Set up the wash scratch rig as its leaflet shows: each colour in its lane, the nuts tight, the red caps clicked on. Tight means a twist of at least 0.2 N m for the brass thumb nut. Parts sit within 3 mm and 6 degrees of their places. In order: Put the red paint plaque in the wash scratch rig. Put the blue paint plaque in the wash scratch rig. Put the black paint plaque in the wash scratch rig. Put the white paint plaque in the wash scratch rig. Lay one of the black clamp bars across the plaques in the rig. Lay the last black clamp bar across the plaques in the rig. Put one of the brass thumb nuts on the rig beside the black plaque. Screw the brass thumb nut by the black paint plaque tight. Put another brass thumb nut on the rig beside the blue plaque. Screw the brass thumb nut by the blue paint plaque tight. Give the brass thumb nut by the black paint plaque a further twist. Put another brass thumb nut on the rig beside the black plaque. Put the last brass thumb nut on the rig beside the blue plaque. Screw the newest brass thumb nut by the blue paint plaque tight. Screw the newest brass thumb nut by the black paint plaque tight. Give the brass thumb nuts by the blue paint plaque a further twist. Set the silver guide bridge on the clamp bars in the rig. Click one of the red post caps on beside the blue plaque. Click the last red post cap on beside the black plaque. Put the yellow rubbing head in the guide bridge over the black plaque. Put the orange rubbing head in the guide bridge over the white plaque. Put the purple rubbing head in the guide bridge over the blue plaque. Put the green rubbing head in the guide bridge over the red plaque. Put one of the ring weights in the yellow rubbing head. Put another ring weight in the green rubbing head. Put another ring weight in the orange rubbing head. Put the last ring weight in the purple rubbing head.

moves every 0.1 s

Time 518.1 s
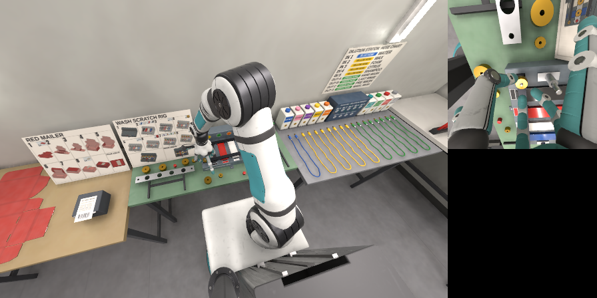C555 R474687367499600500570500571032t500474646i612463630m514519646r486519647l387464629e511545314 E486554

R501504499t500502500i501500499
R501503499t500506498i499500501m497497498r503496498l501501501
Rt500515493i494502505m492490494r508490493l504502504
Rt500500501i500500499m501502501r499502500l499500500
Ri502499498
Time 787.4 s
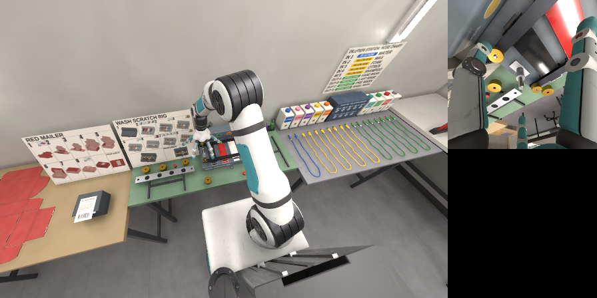C555 R470683380496598478515479403158t500412647i612464630m553573647r447573647l387463629e511554326 E486554

R528483505499503499500t500498500
R540492508499505497500
R545497510499506497500
R545498509499505497500t500499499
R544499508499505497500
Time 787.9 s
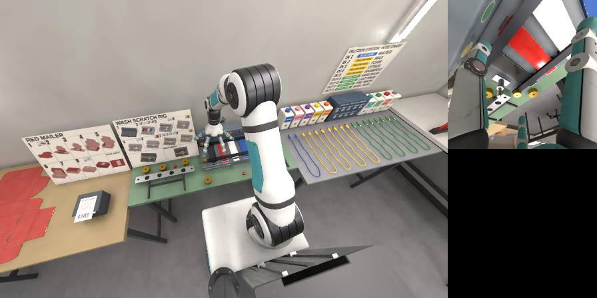C555 R487677384498597477507478403158t500410647i612464630m553573647r447573647l387463629e519551326 E486554

R543499508500506497500
R544498509500506497500
R544498509499505497500
R544499509499505497500
R542501510499505496500
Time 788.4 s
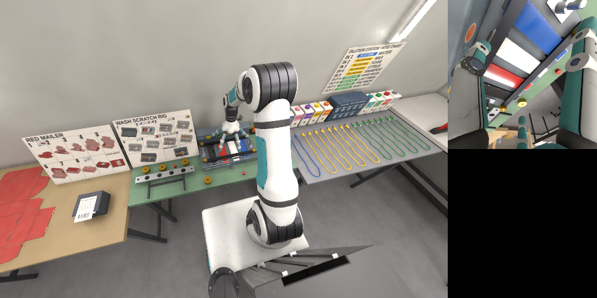C555 R513677390500597476494476403158t500410646i612464630m553573647r447573647l387463629e529551328 E486554

R542500509499505496500
R540500507500505497500
R531504508500504498500
R520509509500502498500
R510511507500501499500
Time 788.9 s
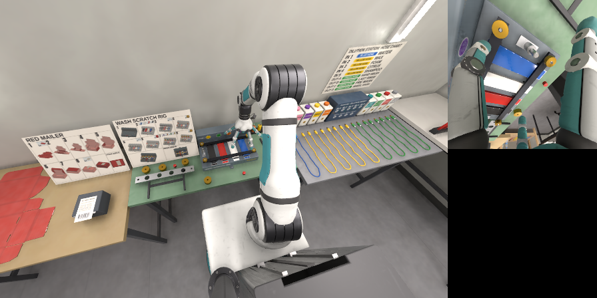C555 R531680395503597474485475404158t500410646i612464630m553573647r447573647l387463629e535554333 E486554

R504509504
R501505501
hold
hold
hold
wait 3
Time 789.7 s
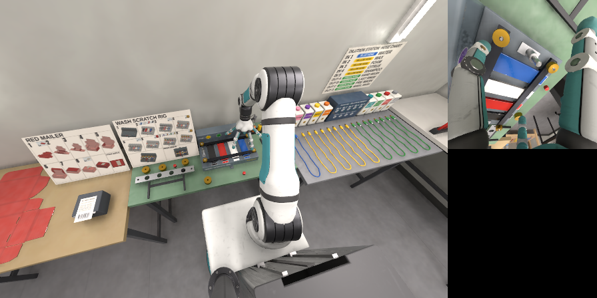C555 R532682396503597475485475404158t500410646i612464630m553573647r447573647l387463629e535555335 E486554

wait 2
R501503500
R501506500
R502507500
R502506499
R504503499
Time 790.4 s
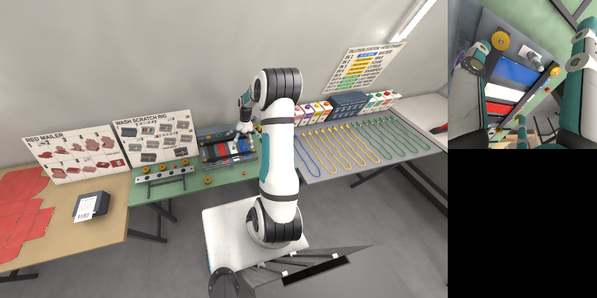C555 R532685397503597475485475404158t500410646i612464630m553573647r447573647l387463629e535557336 E486554

R506501498
R508499499
R508499500
R507499501
R506500502t500501501
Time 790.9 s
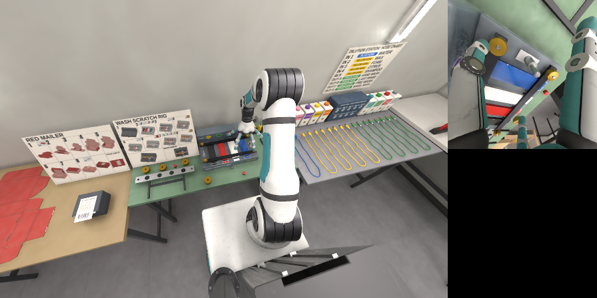C555 R535686397503597475486476404158t500409646i612464630m553573647r447573647l387463629e537557336 E486554

R506500502t500502501
R507500501
R507499499t500503502
R507499498
R507499497t500504502
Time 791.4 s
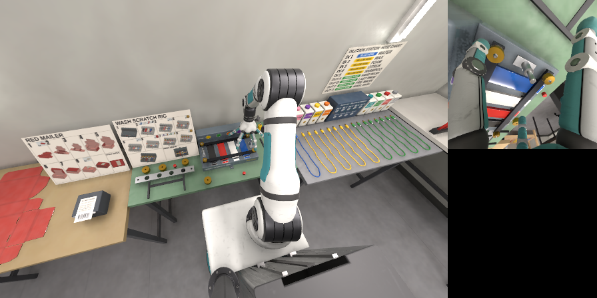C555 R538686398503597475486476404158t500407646i612464630m553573647r447573647l387463629e538558337 E486554

R507500497t500505502
R506500496t500506502
R505500495
R504499494t500506502
R504499493
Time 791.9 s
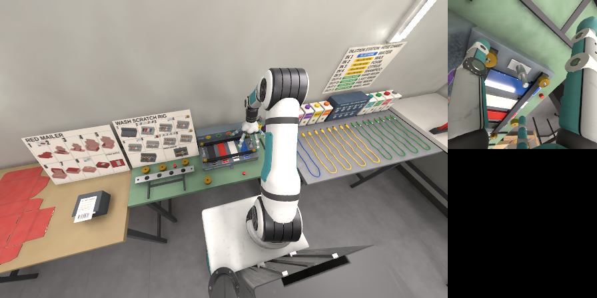C555 R541686397503597475485476404158t500408646i612464630m553573647r447573647l387463629e539557336 E486554

R502499492t500506502
R501499492t500507502
R499498492
R498498492
R496499492
